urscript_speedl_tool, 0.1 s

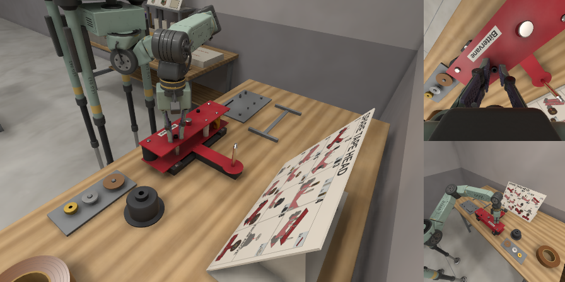R -84 414 568, 0 100 1, 98 0 18, 18. Base. Camera 522, 3 61 79, 100 -5 0

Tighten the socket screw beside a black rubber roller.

speedl(in_tool([0.000, 0.000, 0.000, 0.00, 0.00, 0.00]), a=5)
rq_move(216)
set_base([0.000, 0.000, 0.00])
